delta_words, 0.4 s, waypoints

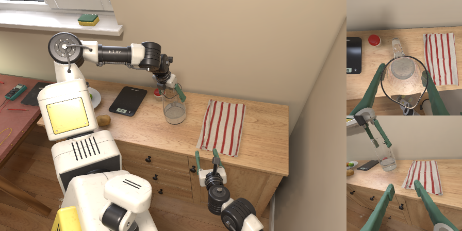R 44 906 524, -9 37 92, 100 0 9, 59. L -94 829 820, 13 96 23, 87 0 -50, 108. Camera 1038, -8 77 64, 99 11 0

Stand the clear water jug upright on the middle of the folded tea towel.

R up 1 near 1 tipaway 0 L right 141 up 5 near 32 cw 14 close 10
